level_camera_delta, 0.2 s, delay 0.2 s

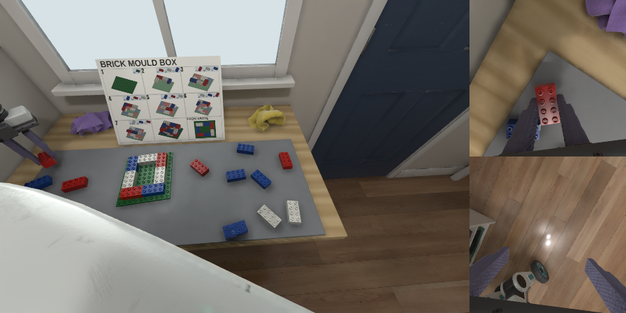R 539 410 -77, 0 100 0, 39 0 -92, 128. L -639 474 379, 0 100 0, 71 0 71, 31. Base. Head 22 51. Camera 530, 0 78 63, 100 0 0

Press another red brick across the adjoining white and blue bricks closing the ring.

R500500500 L582457501500468500469 B500500500 E499500
